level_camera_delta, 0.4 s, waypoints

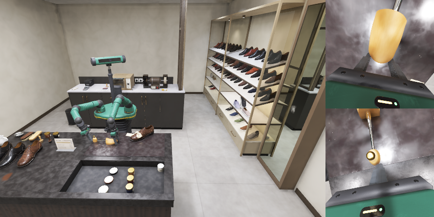R -787 1062 1446, 33 94 -1, -3 0 -100, 0. L -501 1073 1433, 12 99 0, 3 0 100, 58. Base. Camera 2045, 0 43 91, 100 0 0

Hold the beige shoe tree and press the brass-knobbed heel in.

R514500499500500498501 L494501500500501501496 B500500500
